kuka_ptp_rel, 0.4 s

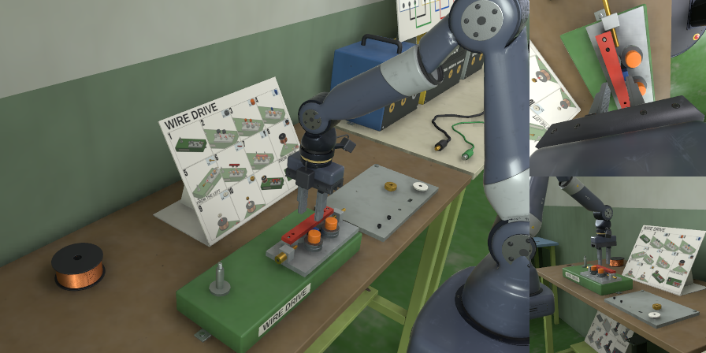R joints -8 29 97 0 54 96, 459 57 122, 0 0 -100, -100 -4 0, 32. Torso joints 530. Base. Camera -40 824 719, 55 -67 -49, -76 -65 4

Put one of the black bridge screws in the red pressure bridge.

PTP_REL {A1 8.21, A2 -4.12, A3 4.39, A4 -0.12, A5 -0.40, A6 -34.72}
